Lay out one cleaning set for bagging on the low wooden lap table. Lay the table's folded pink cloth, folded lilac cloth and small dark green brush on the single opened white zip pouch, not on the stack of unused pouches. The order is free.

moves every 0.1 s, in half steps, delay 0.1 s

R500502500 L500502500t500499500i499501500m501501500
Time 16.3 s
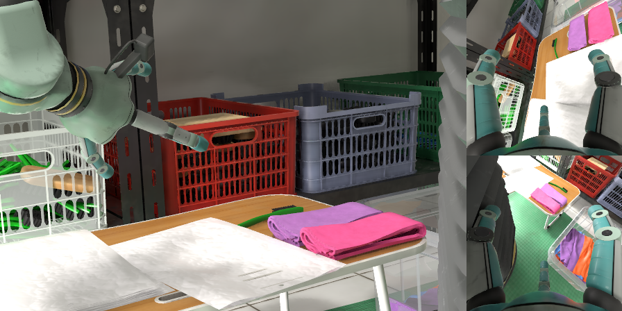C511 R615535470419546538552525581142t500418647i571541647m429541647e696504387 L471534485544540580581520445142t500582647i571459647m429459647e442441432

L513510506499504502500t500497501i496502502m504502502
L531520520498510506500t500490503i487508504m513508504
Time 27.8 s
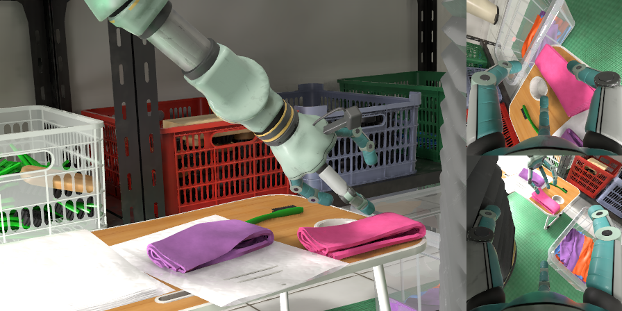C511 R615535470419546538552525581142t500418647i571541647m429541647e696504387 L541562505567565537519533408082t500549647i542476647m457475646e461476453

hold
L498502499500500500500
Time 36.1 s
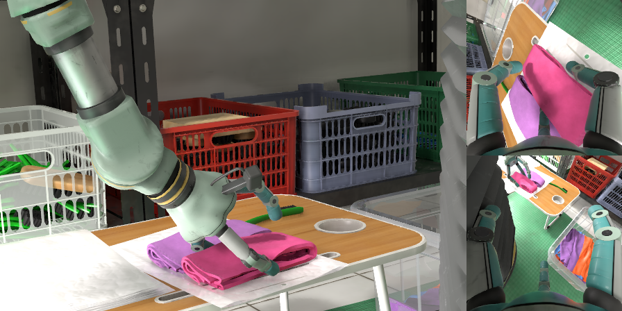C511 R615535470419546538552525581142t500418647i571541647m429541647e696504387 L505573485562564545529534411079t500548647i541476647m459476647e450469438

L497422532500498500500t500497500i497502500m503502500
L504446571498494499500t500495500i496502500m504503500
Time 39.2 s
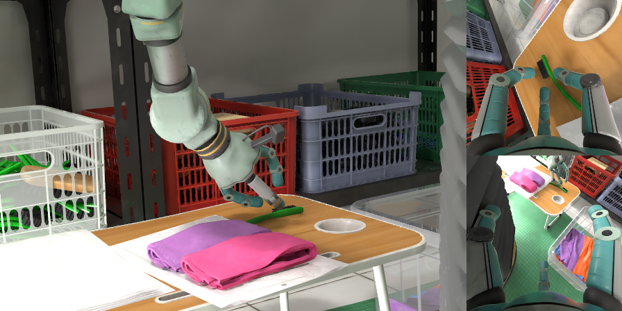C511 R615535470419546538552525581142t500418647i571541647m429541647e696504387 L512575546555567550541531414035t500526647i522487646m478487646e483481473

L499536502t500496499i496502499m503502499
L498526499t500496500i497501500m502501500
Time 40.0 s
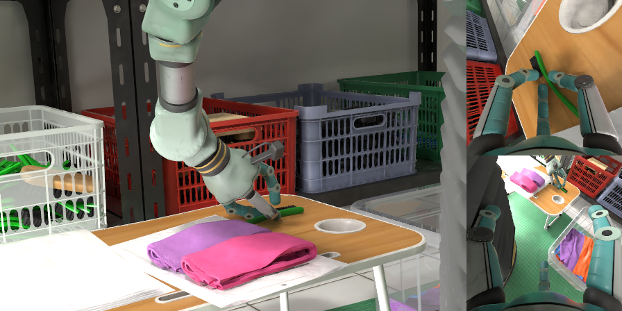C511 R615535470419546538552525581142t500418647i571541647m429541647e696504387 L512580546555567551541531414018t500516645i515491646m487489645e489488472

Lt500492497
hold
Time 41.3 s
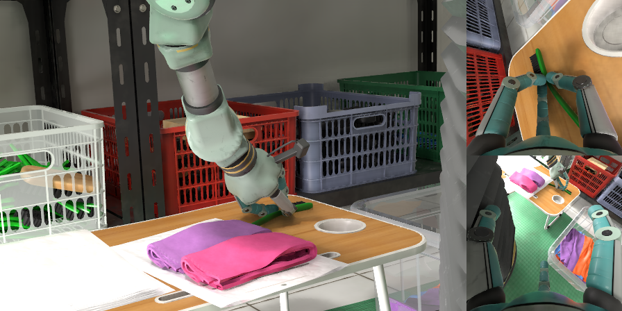C511 R615535470419546538552525581142t500418647i571541647m429541647e696504387 L518580552539567563562532428006t500513644i504498641m489490645e486489469

L506448507t500497499i502497502m503508498
L496436500
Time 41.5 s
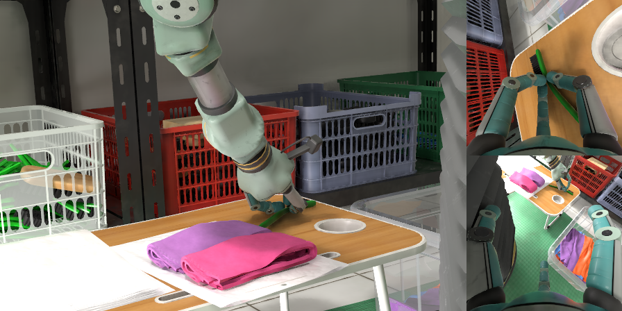C511 R615535470419546538552525581142t500418647i571541647m429541647e696504387 L520577553535567566567531433005t500513645i504497640m489490644e483489466

L493438497i503499502m502508498e449478472
L494458498t500498499i505498502m499505499e467486480
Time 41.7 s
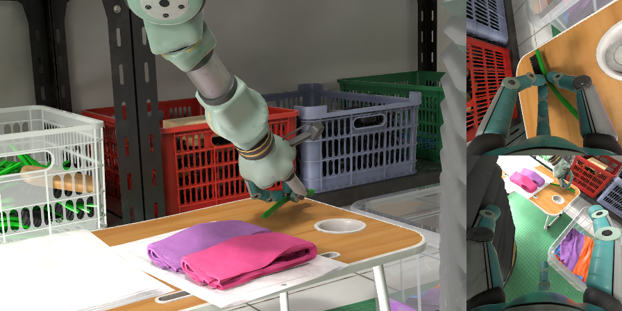C511 R615535470419546538552525581142t500418647i571541647m429541647e696504387 L520573553534567566568531433007t500514645i505496642m489491645e481488465

Le483492488
L498494499m500504499
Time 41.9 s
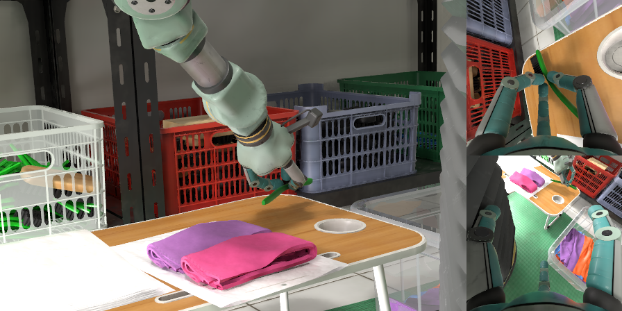C511 R615535470419546538552525581142t500418647i571541647m429541647e696504387 L519568553534567566568531434010t500515646i508495643m488491645e477486463

Lt500496499i501500501m503504499
hold
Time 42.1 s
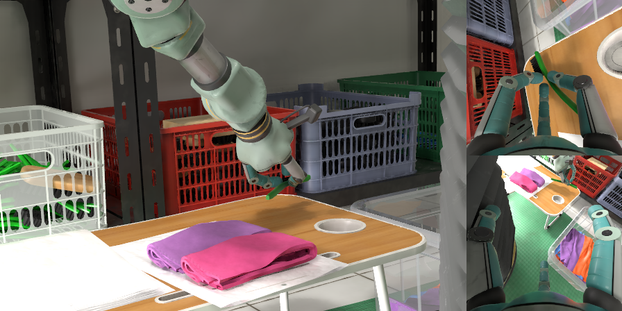C511 R615535470419546538552525581142t500418647i571541647m429541647e696504387 L519567553534567566568531433012t500515646i509494643m486492645e476486463

hold
L479502482500508500500i499501500m505504498
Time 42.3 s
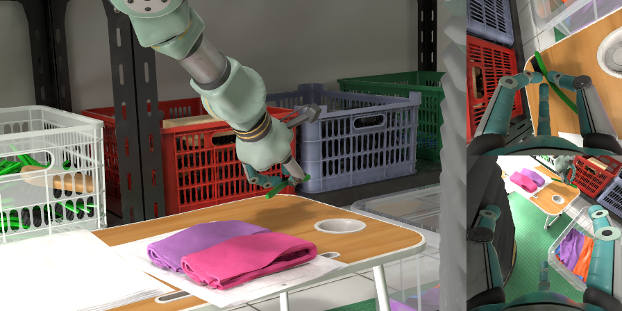C511 R615535470419546538552525581142t500418647i571541647m429541647e696504387 L519567553534567566568531433012t500514646i510494644m487492646e476486463

L458502465500514500500
L435500448502522501500
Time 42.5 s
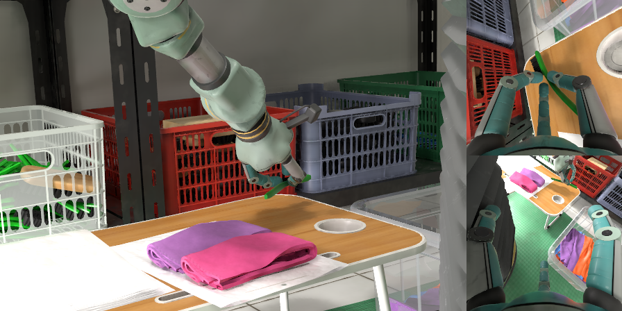C511 R615535470419546538552525581142t500418647i571541647m429541647e696504387 L518567552535567565566531432011t500514646i509495644m487491646e474483464

L425502437500524500500t500495498i499501500
L416502432500526500500
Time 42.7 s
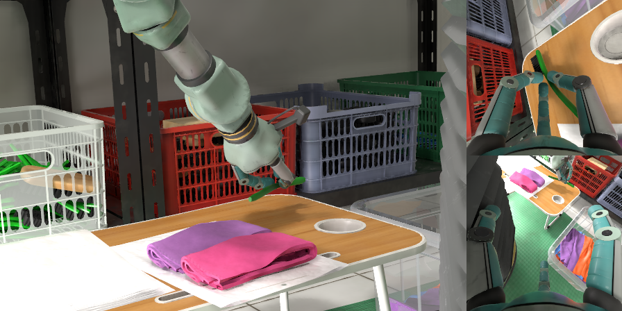C511 R615535470419546538552525581142t500418647i571541647m429541647e696504387 L513567547539567563561532428010t500514646i509495644m488491646e471477465

L414502431498528499500
L415502429498530499500
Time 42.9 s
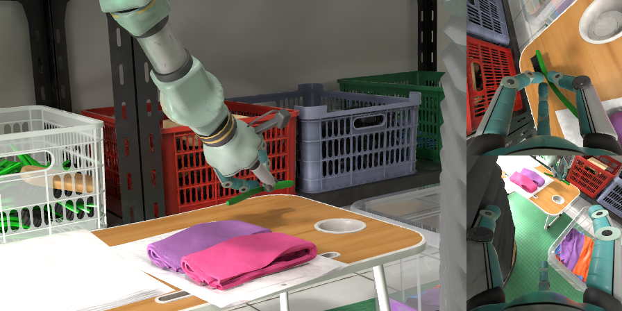C511 R615535470419546538552525581142t500418647i571541647m429541647e696504387 L505567541544567560556532424009t500514646i508495644m488491646e468472465

L417502430498530499500
L417504430500530500500
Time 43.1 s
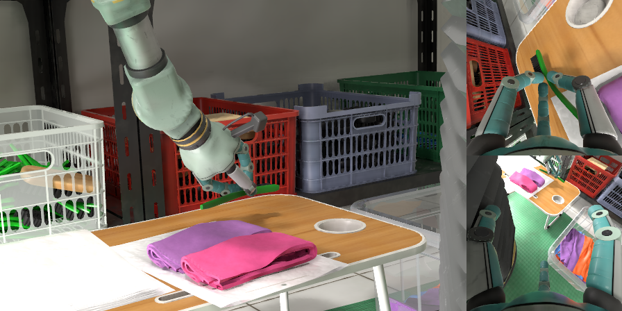C511 R615535470419546538552525581142t500418647i571541647m429541647e696504387 L498567536549567556549532419009t500514646i508496644m488491646e466469464

L421508431500528500500
L433522443500524500500
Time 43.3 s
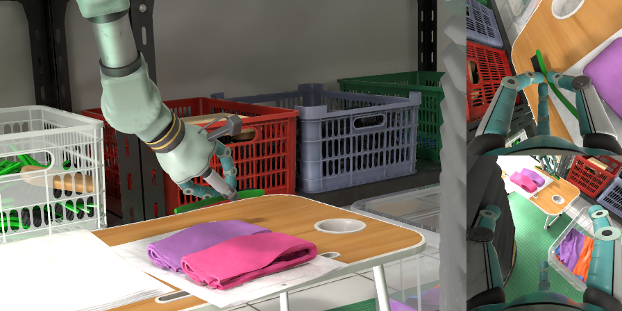C511 R615535470419546538552525581142t500418647i571541647m429541647e696504387 L493567531553567553544532416009t500514646i508496644m488491646e465469464

L451538457498518499500
L473550476
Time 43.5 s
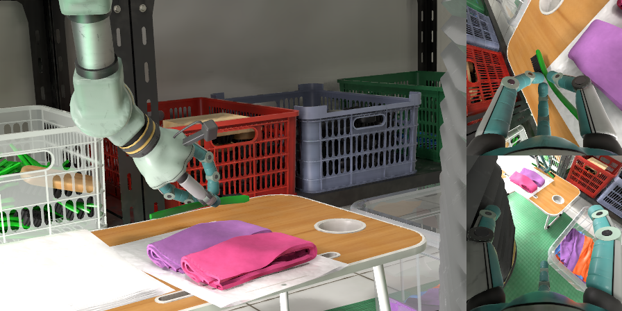C511 R615535470419546538552525581142t500418647i571541647m429541647e696504387 L486568526556567548537532413009t500514646i508496644m488491646e464470462

L488556488
L495550496
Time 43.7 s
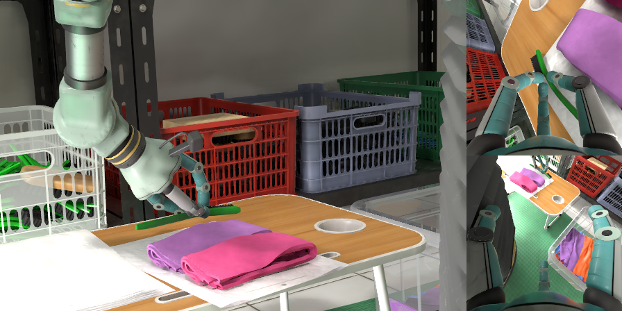C511 R615535470419546538552525581142t500418647i571541647m429541647e696504387 L483573523559567545533531411009t500514646i508496644m488491646e469478462

L498542499t500497499m503503498
Lt500499500m501501500
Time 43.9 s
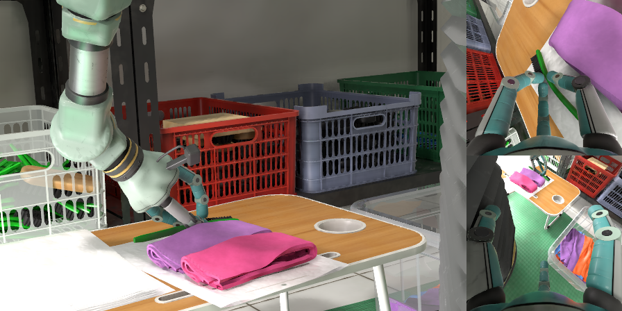C511 R615535470419546538552525581142t500418647i571541647m429541647e696504387 L483577522559567545533531411009t500514646i508496644m488491646e472483462

L500512500t500501500i501500500m499500500
L501500503t500502500i502499500m498499500
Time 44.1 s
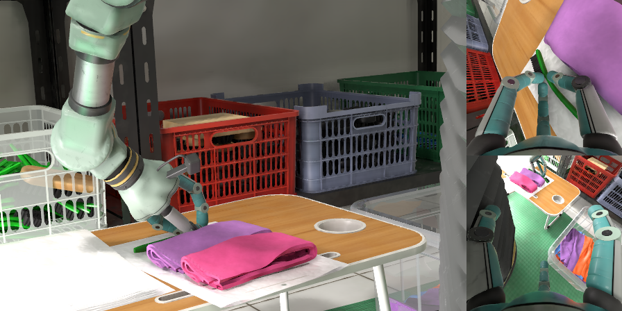C511 R615535470419546538552525581142t500418647i571541647m429541647e696504387 L483579522559567545533531411009t500514646i508496644m489490646e474485461

L501496503t500504499i504498500m497499499
Lt500505500i504497501m496498500
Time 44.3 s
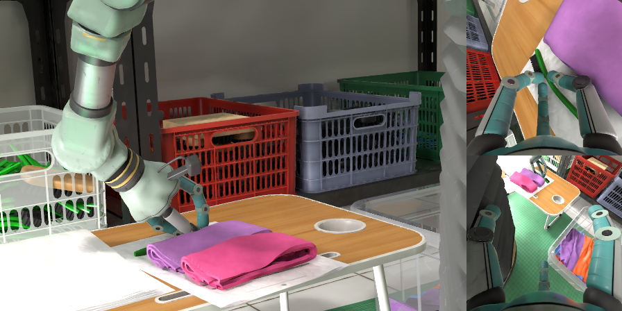C511 R615535470419546538552525581142t500418647i571541647m429541647e696504387 L483579522559567545533531411011t500515646i509495644m487490646e474485461

Lt500509500i510494502m492497500
Li510494502m493498501
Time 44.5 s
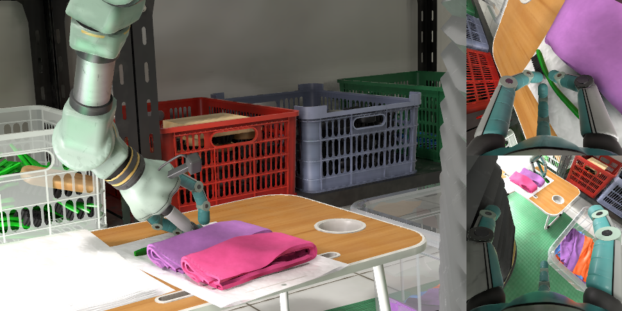C511 R615535470419546538552525581142t500418647i571541647m429541647e696504387 L483578523559567545533531411018t500519646i512494644m485489646e473483462

hold
L500502500i505497501m497500500
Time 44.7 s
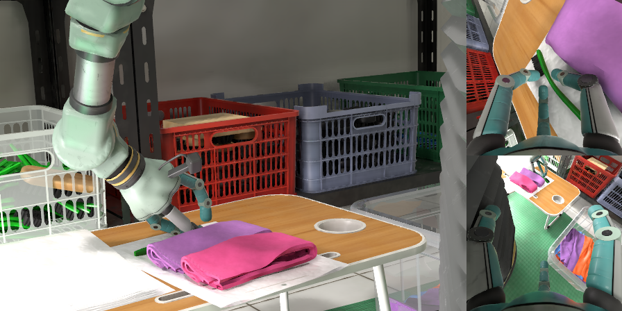C511 R615535470419546538552525581142t500418647i571541647m429541647e696504387 L483578523559567545533531411029t500524646i518490646m480487646e473483462

hold
Lm497500500
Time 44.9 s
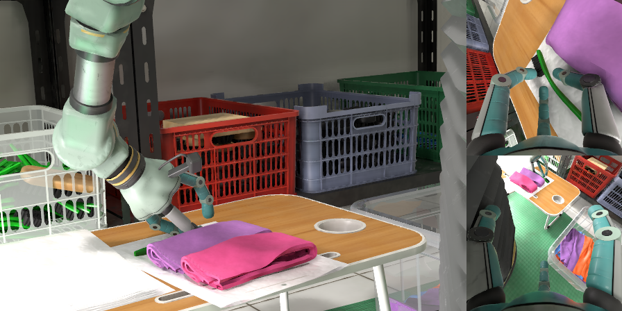C511 R615535470419546538552525581142t500418647i571541647m429541647e696504387 L484578523559567545533531411032t500525646i521488646m480487646e473483462

L496488498m497500501
L493460497t500501500
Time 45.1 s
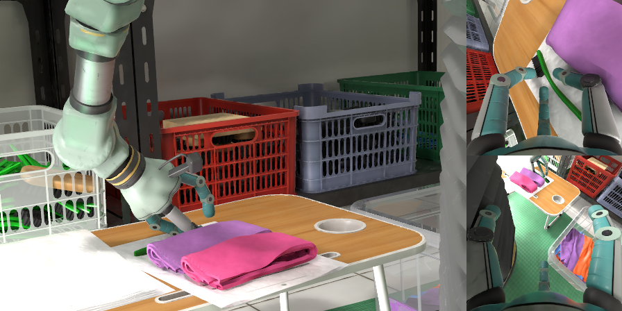C511 R615535470419546538552525581142t500418647i571541647m429541647e696504387 L484578523559567545533531411034t500525646i521488646m478487646e472483462

L485432489t500502500i502499500m497499500
L483412478m499499500
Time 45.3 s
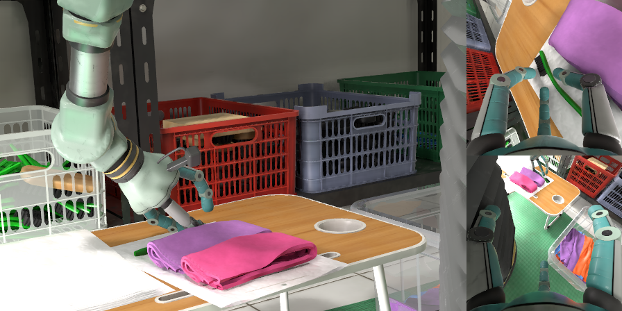C511 R615535470419546538552525581142t500418647i571541647m429541647e696504387 L483574522558567546533531411035t500525646i521488646m477487647e470480462

L479402463t500509500i508495500m493496500
L474400448t500511500i510494500m491494500
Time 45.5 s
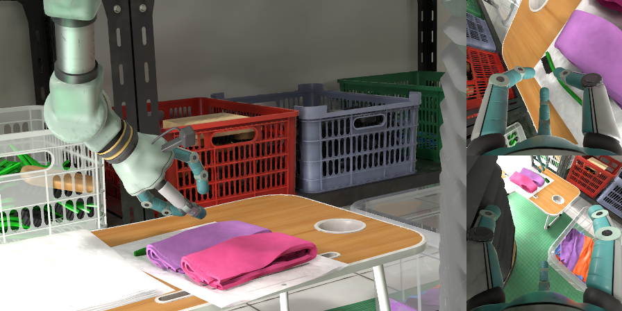C511 R615535470419546538552525581142t500418647i571541647m429541647e696504387 L481564520558567546534531411039t500528646i524486646m476486647e459466459

L472402434t500508500i507496500m494496500
L471404426t500511500i511494500m490494500
